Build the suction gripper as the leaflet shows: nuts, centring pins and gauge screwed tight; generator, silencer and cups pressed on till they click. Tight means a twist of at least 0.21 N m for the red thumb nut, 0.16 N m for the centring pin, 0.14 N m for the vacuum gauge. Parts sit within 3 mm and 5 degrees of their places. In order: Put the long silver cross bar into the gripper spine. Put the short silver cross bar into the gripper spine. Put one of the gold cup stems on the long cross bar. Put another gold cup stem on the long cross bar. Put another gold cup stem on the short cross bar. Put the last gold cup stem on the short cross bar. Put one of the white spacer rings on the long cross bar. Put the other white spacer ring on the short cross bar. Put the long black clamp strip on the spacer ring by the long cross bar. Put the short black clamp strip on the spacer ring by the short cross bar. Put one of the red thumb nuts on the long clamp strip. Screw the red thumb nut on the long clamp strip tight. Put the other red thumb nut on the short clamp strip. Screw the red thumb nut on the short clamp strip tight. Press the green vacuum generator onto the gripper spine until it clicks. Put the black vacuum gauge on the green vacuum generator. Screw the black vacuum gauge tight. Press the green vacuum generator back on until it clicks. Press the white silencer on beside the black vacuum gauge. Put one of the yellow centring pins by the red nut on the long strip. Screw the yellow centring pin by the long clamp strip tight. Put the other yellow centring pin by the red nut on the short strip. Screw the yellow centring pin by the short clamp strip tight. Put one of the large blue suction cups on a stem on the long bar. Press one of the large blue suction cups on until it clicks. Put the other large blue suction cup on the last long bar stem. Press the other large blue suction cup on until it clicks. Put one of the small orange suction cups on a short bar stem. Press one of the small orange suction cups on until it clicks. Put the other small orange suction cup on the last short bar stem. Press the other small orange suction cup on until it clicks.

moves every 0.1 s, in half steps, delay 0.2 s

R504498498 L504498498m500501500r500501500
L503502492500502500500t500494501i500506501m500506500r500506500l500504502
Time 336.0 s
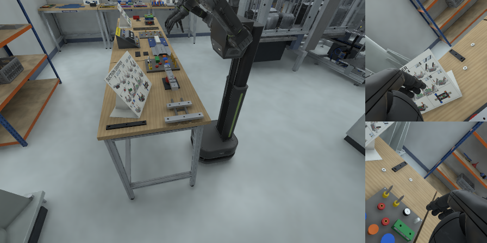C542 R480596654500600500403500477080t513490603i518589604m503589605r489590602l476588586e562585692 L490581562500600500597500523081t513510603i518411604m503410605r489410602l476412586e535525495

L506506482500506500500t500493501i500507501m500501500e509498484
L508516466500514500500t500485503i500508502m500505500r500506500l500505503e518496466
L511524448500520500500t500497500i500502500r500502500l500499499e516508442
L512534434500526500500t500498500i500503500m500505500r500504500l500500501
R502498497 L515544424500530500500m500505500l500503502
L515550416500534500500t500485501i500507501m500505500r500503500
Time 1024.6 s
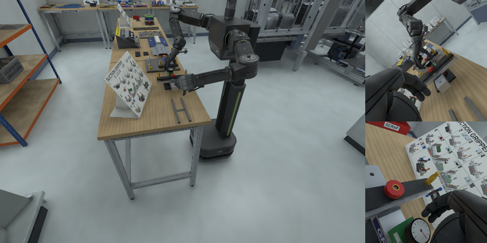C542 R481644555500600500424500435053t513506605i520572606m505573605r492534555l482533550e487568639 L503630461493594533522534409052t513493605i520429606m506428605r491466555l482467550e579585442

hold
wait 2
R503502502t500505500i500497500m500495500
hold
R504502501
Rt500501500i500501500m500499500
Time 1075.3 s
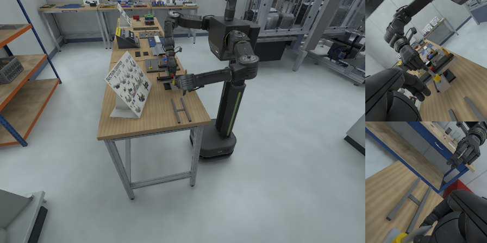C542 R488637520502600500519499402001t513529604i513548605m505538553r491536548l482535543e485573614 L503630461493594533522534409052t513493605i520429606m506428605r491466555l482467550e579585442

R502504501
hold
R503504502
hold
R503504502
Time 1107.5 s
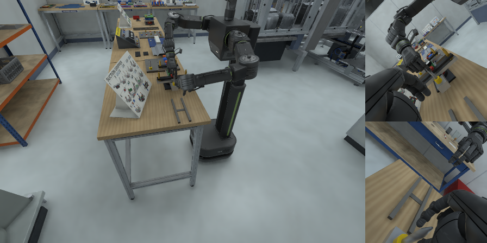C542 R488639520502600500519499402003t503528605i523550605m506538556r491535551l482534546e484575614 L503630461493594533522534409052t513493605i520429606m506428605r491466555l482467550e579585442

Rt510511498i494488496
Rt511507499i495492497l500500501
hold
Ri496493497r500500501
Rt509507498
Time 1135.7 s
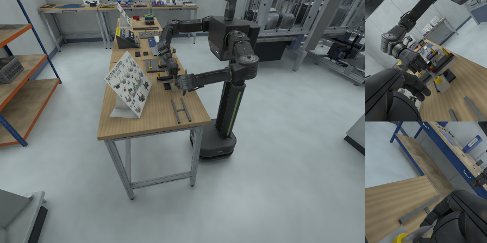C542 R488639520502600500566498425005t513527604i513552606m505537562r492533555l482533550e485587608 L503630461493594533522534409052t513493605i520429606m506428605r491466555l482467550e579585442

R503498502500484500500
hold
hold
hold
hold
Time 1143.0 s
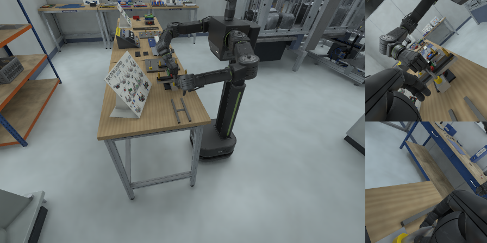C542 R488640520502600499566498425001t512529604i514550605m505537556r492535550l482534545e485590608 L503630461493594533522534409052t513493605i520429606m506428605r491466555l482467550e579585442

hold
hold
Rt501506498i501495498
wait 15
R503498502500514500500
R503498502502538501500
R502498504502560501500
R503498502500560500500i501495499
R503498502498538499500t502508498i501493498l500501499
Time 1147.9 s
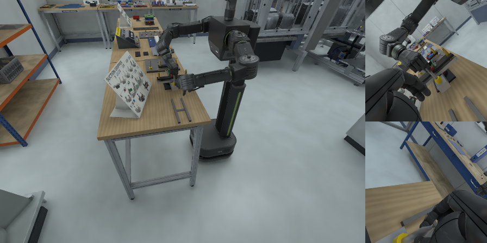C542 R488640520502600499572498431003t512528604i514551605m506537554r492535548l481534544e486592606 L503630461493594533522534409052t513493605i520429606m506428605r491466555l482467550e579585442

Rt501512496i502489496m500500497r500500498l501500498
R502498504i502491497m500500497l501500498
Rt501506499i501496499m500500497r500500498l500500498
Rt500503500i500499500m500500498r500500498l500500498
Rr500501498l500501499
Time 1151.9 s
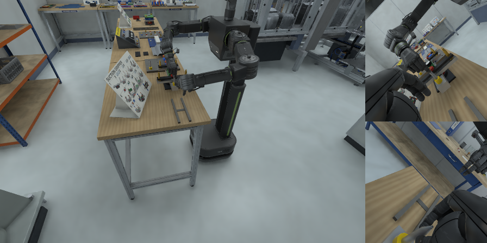C542 R488640520502600499537499407000t511530604i514549605m506537553r491536548l482535543e484588615 L503630461493594533522534409052t513493605i520429606m506428605r491466555l482467550e579585442

hold
Rt503506498i501495498
Rt499500500i500500499
Rt500499500i500501500
hold
Ri500499500
hold
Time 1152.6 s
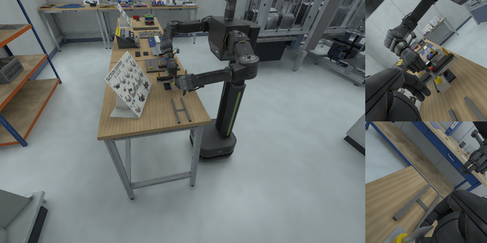C542 R488640520502600499537499407002t510529604i513550605m506537553r491536547l482535543e484588615 L503630461493594533522534409052t513493605i520429606m506428605r491466555l482467550e579585442

Rt501501500
Rt501502500
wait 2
Rt501502499i500498500
hold
Rt501502499
hold
Ri500498499
R502500504500490500500t501503499
R502500504500472500500
R503498502499454502500
R502498501499446502500
R503498502497442500500t501503500i500497499
R503498502498442499500
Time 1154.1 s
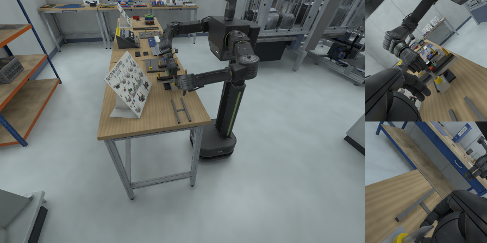C542 R488640520501600499552499415002t511529603i513551605m506537553r491536547l482535543e485591611 L503630461493594533522534409052t513493605i520429606m506428605r491466555l482467550e579585442

R503498502498452499500
R502500504500470500500
R502500504
hold
hold
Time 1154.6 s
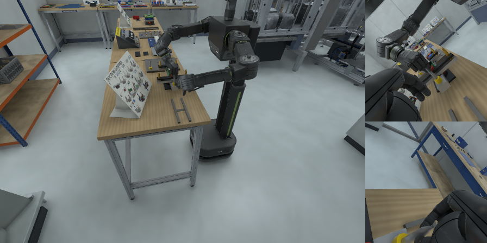C542 R488640520502600499578498437002t511529604i513550605m506537553r491536547l482535543e486594604 L503630461492594533522534409052t513493605i520429606m506428605r491466555l482467550e579585442

Rt499503499i500496499
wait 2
Rt502504499i500497499m499499509r501498508l501498507
Rt503506499i501496499m499499507r500498506l501498505
Rm500500504r500499503l500499503
Rm500501498r500500498l500500498
hold
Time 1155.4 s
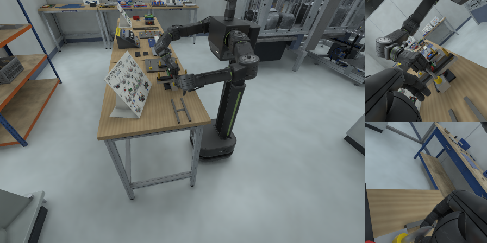C542 R488640520502600499578498438001t512530604i513550605m505536560r492534553l482533548e486594604 L503630461493594533522534409052t513493605i520429606m506428605r491466555l482467550e579585442

Rt501507498i500494498m500500497r500500498
Rt502508497i501493498r500500498l500501498
Rt501509497i501492497m500500498r500500498
Rt501505499i500496499m500500498r500501498
hold
Rr500501500
Ri501496499m500500501
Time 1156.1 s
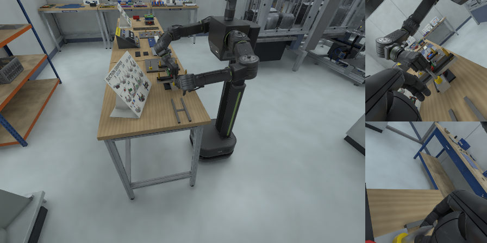C542 R488640520502600499578498438001t512530605i513551605m505537555r492535549l482534544e486594604 L503630461493594533522534409052t513493605i520429606m506428605r491466555l482467550e579585442

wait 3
Rt502507498i501494498
R502498504t502508497i501493498m500501499r500500499
Rt502509496i501492497m500501498l500501499
Rt502508497i501493498r500501499
R503498502t501505499i500496499
Rm500500501l500500501
Rr500499501
Rl501499501
hold
R502498504500512500500
R502498504500530500500
R502498504500546500500
R502500504500554500500
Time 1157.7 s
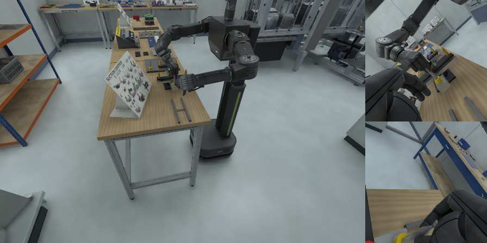C542 R488639520502600499576498435001t512530605i513551605m506538555r492535549l482534544e486594606 L503630461493594533522534409052t513493605i520429606m506428605r491466555l482467550e579585442

R503498502500558500500
R503498502500558500500t503506498i501494498
R503498502500548500500t503508497i501493497
Rt504509497i502492497m500500499r500501499l500501499
R503498502500512500500t504510496i501491497
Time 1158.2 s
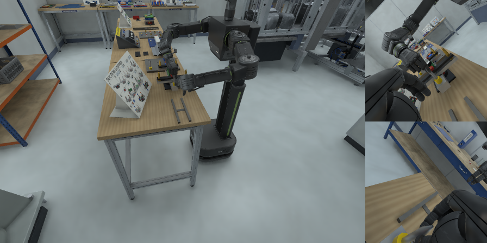C542 R488639520501600499544499410001t510530604i513550605m506538555r492535549l482534544e485591614 L503630461493594533522534409052t513493605i520429606m506428605r491466555l482467550e579585442

Rt505512496i502490497m500500498r500501498
Rl500500499
hold
Rt503506498i500495498
Rt499500500i499500500m500500501r500500501l500500501
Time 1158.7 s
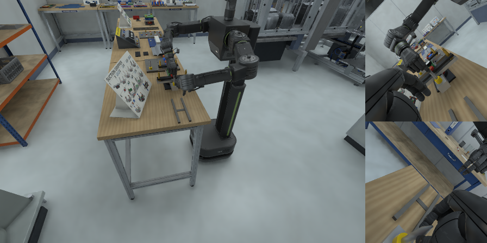C542 R488640520501600499536499407000t510531604i514549605m506538553r492536547l482535543e484591615 L502630461493594533522534409052t513493605i520429606m506428605r491466555l482467550e579585442

Rt500499500
hold
Rt501501500
R500500503
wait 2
Rt501502499i500499499
hold
Rt502502499
hold
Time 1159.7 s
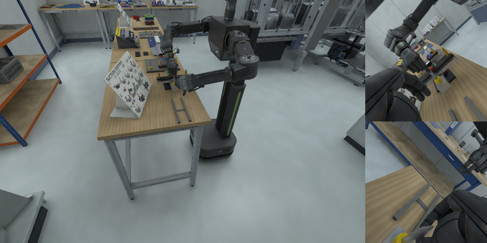C542 R488640520501600499536499407002t510530604i513551604m506538554r492536548l482535544e484591615 L503630461493594533522534409052t513493605i520429606m506428605r491466555l482467550e579585442

Rt504501500i500501500m500499509r500498507l501498506
Rt503505499i500497499m500499508
Rt503510497i501491497m500499504r500499503l500499502
R503498502500490500500t503512496i502489497m500500497r500500498l500500498
R503498502500472500500m500500497l500500498
R503498502499454502500m500500497r500500498l500500498
R505498504497444500500i501491497m500500497r500500498l500500498
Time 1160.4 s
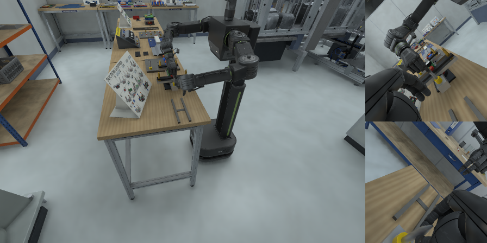C542 R488640520501600499539499408000t511531603i513550604m506536558r492534552l482533547e485592614 L503630461493594533522534409052t513493605i520429606m506428605r491466555l482467550e579585442

R505498504497442500500t502508498i501493498r500500498
R505498504499442502500t501507498i501495498m500500497r500500498l500501498
R503498502499452502500t500505499i501496499r499501498
R503498502500470500500t499504499i500497499m500501499
Rt499502499i500498499m500501501r499501500
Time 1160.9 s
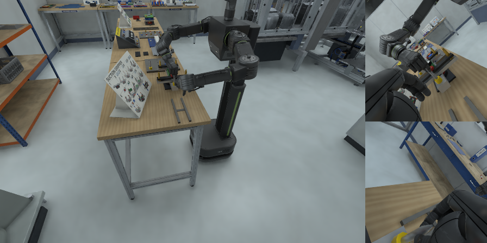C542 R488640520501600499572498431000t513531604i513550605m506537554r492534549l482534544e486595606 L502631461493594533522534409052t513493605i520429606m506428605r491466555l482467550e579585442

Rt499502499i500499499m500500502r500500501l500500501
R504500505t499501500i500500499m500500503r500500502l500500502
Rt499503499i500498500r500500502
Rt500504499
Rt500505499i500496500
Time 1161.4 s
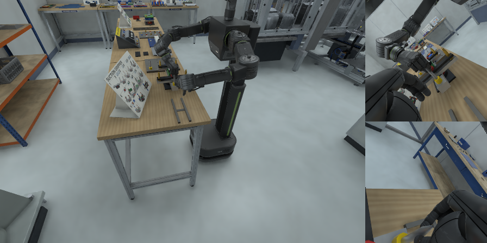C542 R488640520501600499578498437002t512529604i513551604m506537556r491535550l482534545e487595605 L503630461493594533522534409052t513493605i520429606m506428605r491466555l482467550e579585442

Ri501496499r500500499
Rt500504499i500497499
hold
Rr500500501
Rt502504499
Rt502505499i501496499
Rm500500499r500500499
Rl501500499
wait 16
R502498504500510500500
R502498504500528500500
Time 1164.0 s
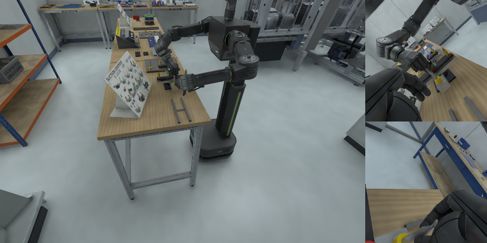C542 R488640520501600499578498437001t512530604i514551605m506537556r491535550l482534545e487595605 L503630461493594533522534409052t513493605i520429606m506428605r491466555l482467550e579585442

R502498504500546500500
R503498502500556500500
R503498502500558500500t502506498i500495498
R503498502500558500500t503507498i501494498m500500499r500501499l500500499
R503498502500548500500t503509497i501493498m500500498r500501498
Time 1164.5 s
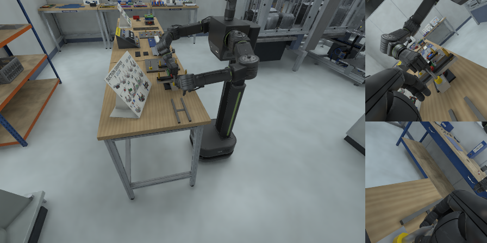C542 R488640520501600499555499417001t511530604i514550605m506537556r491535550l482534545e485595611 L503630461493594533522534409052t513493605i520429606m506428605r491466555l482467550e579585442

R503498502t503510497i501492498
Rt504509497i501493498m500500498r500501498l500501499
Rt504505499i500497499r500500499
Rm499500500r500500501
Rm499500501l500499501
